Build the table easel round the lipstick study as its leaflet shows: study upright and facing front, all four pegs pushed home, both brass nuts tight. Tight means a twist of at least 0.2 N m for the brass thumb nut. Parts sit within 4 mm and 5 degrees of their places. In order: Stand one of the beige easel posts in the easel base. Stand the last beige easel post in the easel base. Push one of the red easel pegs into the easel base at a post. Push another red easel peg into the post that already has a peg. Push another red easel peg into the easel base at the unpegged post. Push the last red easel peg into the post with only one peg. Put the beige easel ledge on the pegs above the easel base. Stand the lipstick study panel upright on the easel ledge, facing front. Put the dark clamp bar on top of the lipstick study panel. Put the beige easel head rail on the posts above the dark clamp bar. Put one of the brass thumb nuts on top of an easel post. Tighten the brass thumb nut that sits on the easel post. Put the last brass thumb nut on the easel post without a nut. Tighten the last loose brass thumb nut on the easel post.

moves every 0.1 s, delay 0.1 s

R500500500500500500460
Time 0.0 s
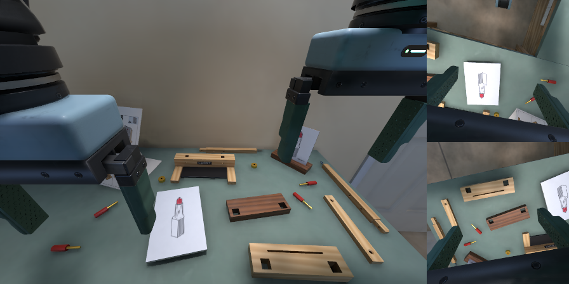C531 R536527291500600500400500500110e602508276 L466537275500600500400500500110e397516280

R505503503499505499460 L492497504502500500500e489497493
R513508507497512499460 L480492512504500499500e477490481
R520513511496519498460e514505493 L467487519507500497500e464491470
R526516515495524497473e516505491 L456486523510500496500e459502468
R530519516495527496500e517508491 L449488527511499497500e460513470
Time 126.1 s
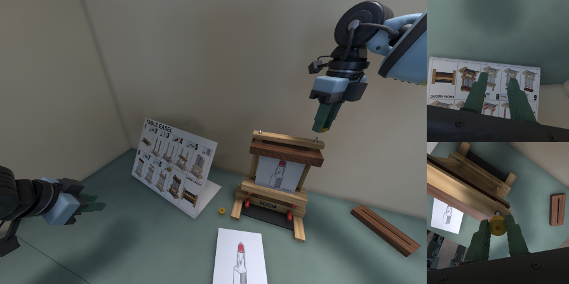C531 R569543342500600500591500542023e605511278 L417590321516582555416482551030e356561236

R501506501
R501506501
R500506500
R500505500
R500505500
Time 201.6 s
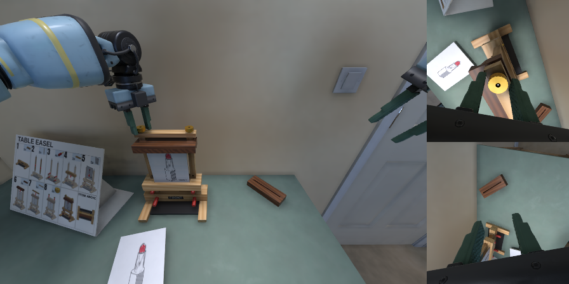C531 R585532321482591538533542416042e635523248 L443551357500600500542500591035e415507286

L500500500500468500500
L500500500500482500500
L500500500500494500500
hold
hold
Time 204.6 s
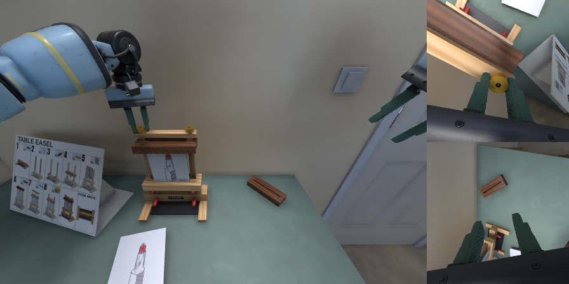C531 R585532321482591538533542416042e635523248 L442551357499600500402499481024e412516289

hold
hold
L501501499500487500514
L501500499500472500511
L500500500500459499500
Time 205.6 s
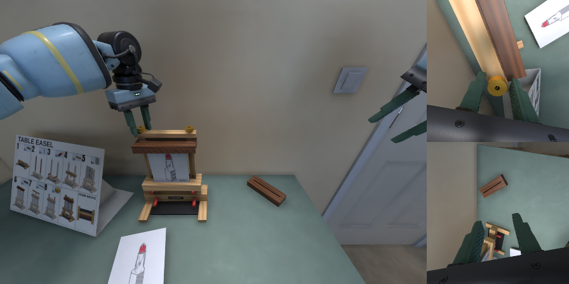C531 R585532321482591538533542416042e635523248 L442551357500600500463499407035e412514288

L501499500501444500500
L500500500501445500500
L499500500500445500500e503494499
L500499500500445500500
L500499500500445500500
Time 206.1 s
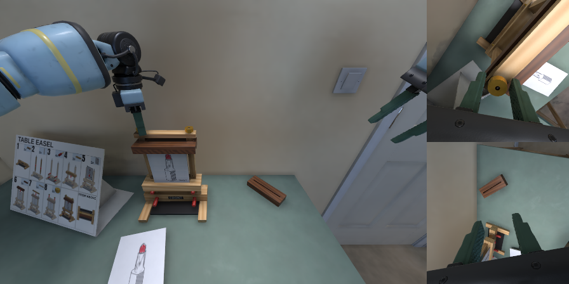C531 R585532321482591538533542416042e635523248 L443551357500600500555500417035e413512288

L500500500500445500500
L500500500500445500500
L500500500500445500500
L499500500500445501500
L500500500500445501500e503494497
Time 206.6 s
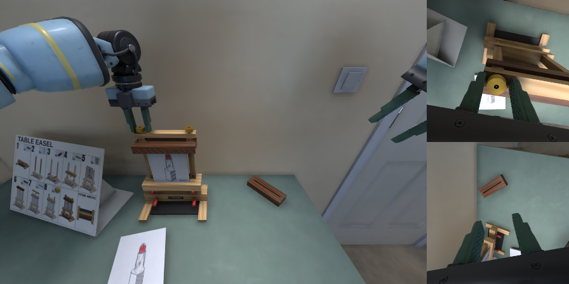C531 R585532321482591538533542416042e635523248 L442551357500600500600500507035e413510287

L500500500500445500500
L500500500501445500500
L500500500500445500500
L501500500500446500500e505493498
L500500500500455500500
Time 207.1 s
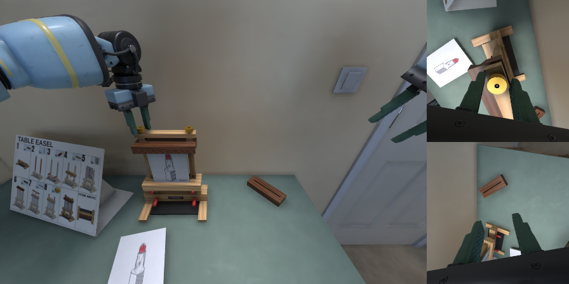C531 R585532321482591538533542416042e635523248 L442551357500600500533500594035e415507286

L500499500500467500500
L499500500500482500500
hold
hold
L500500500500500500500
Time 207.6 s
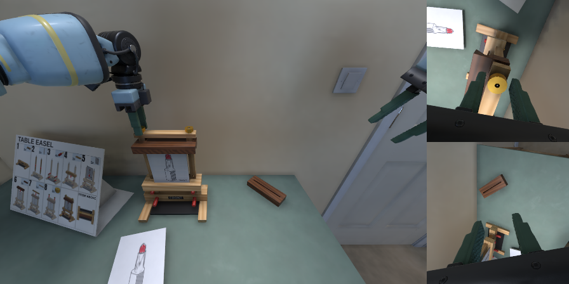C531 R585532321482591538533542416042e635523248 L442551357500600500493500600035e415506285

hold
L500500500500502500465
L501500500500513500500
L501500500500526500500
L500500500500539500500
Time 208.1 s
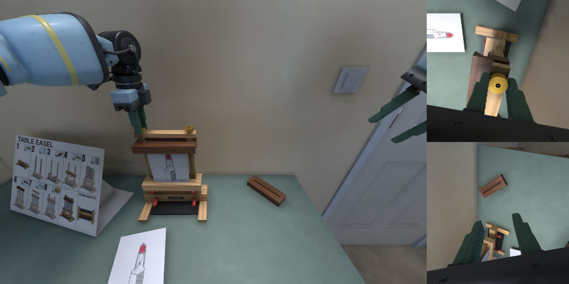C531 R585532321482591538533542416042e635523248 L442551357500600500513500599025e415507286

L500500500500549500500
L500500500500553500500
L500500500500553499500
L500500500500554499500
L500500500500554500500e499502501
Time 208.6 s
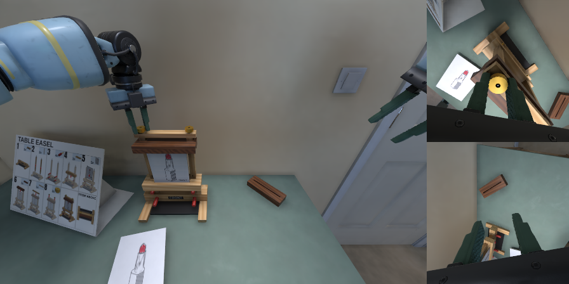C531 R585532321482591538533542416042e635523248 L442551357499600500590501544024e413510287

L501501500500554500500
L501501500500554499500
L501501500499554499500
L501501500499554499500
L501501500499554499500
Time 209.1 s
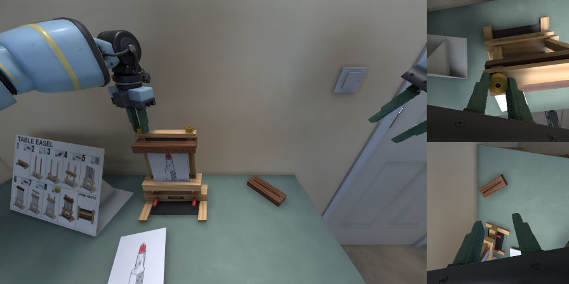C531 R585532321482591538533542416042e635523248 L442551357499600500584501446024e413512287

L501501500499552499500
L502501500499542499500
L502501500499532499500e501500500
L502500500499527499500
L502500499499526499500
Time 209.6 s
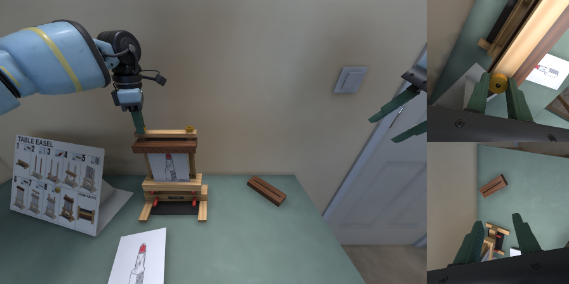C531 R585532321482591538533542416042e635523248 L442551357499600500524500403024e413513288

L501500499499526499500
L501500499499526499500
L501500499499526500500
L501500499499526500500
L501501499499526500500
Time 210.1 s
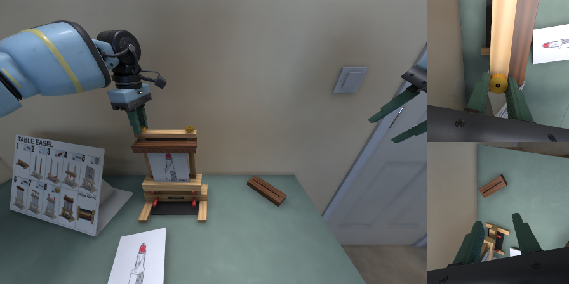C531 R585532321482591538533542416042e635523248 L442551357499600500474500403024e412514288

L501501500499525500500
L501501500499525500500
L501500499499526500500
L501501499499526500500
L501501499499525500500
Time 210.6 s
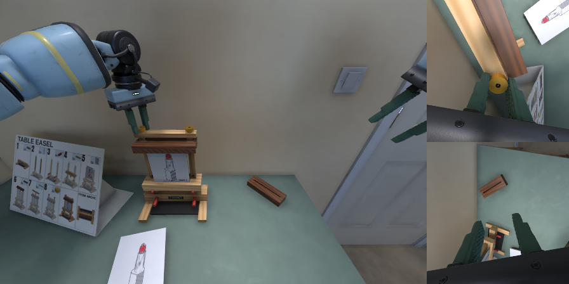C531 R585532321482591538533542416042e635523248 L442551357500600500432500427024e412515289

L501501499499519500500
L500500500500499500500
hold
hold
hold
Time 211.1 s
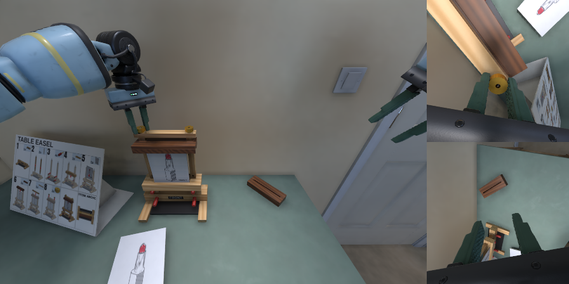C531 R585532321482591538533542416042e635523248 L442551357500600500426500433024e412515289

hold
L501499500500505500500
L501499500500511500500
L501499500500518500500
L500500501500522500500
L500499501500519500500
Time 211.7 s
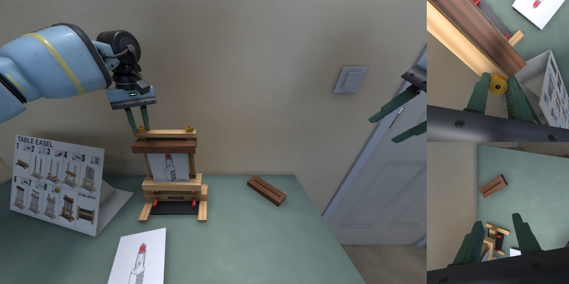C531 R585532321482591538533542416042e635523248 L442551357500600500414500449024e412516289

L500499500500514500500
L500500500500507500500
L500500500500502500500
hold
hold
L500500499500504500500
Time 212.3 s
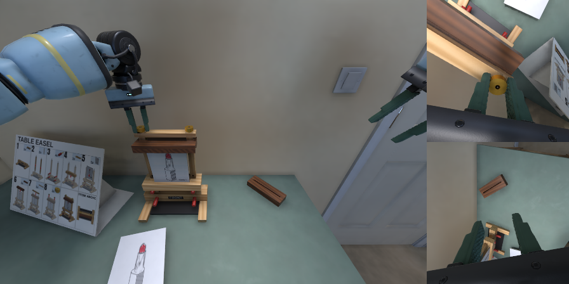C531 R585532321482591538533542416042e635523248 L442551357500600500407500464023e412516289

L500500499500509500500
L500500500500513500500
L500500500500515500500
L501500500500514500500
L501500500500511500500
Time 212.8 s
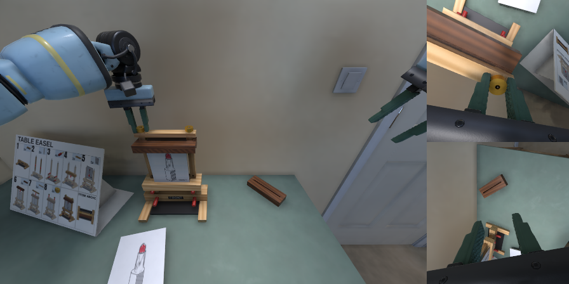C531 R585532321482591538533542416042e635523248 L442551357500600500401500483023e411517289

hold
hold
hold
L501500500500502500519
hold
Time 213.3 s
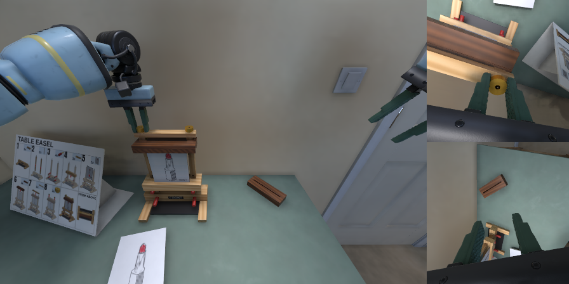C531 R585532321482591538533542416042e635523248 L442551357500600500401500490028e412517289

hold
hold
L499497500
L500491500
L500485500
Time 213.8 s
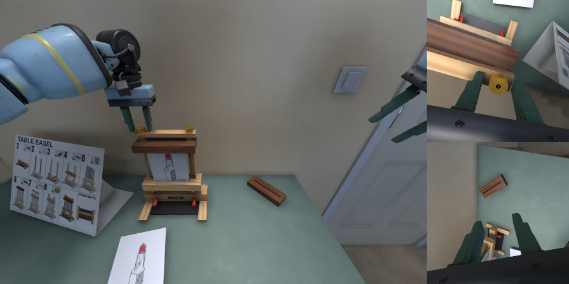C531 R585532321482591538533542416042e635523248 L442549357500600500400500491042e412516289

L499482500
L499482500
L499483500
L499489500
L500495500
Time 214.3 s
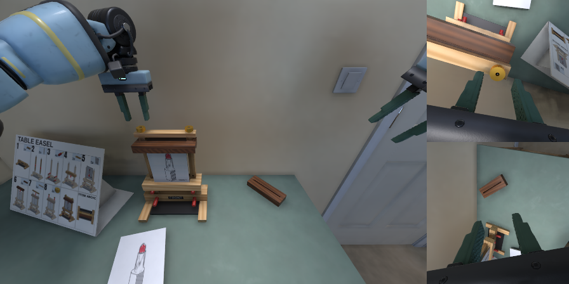C531 R585532321482591538533542416042e635523248 L442541357500600500400500491042e416513289

L500499500
hold
hold
L489497495503500501500
L477494490506499502500
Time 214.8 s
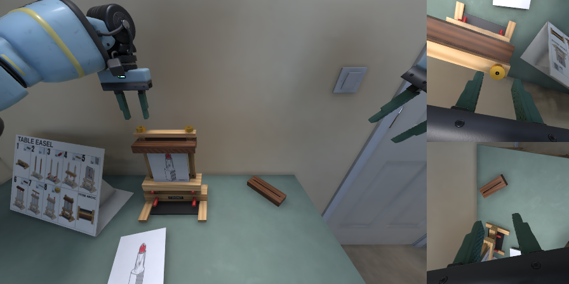C531 R585532321481591538533542416042e635523248 L440540356499600502400499491042e413512288

L467492488508499501500
L462492488509500501500e454496476
L458493488511500501500e452498472
L456496487512500500500e452504470
L458498486511501500500
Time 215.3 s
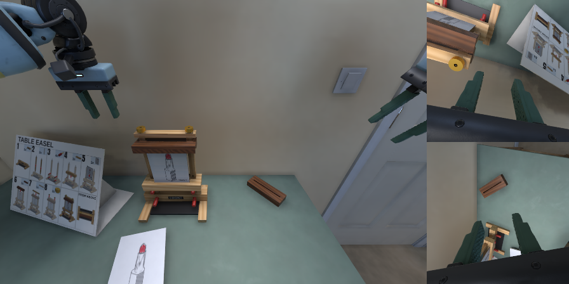C531 R585532321481591538533542416042e635523248 L421536350497598519401498490042e393510277

L463499485510501499500
L471502486508500499500
L478504489506500499500
L488503494
L496501499
